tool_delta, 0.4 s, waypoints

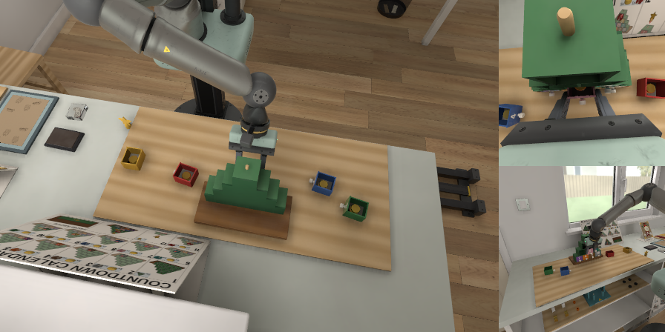R 13 720 352, -7 89 -46, -99 0 16, 47. Base. Camera 819, 2 89 46, 100 -2 0

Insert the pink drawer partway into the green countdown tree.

R498500500500500500515 B500500500
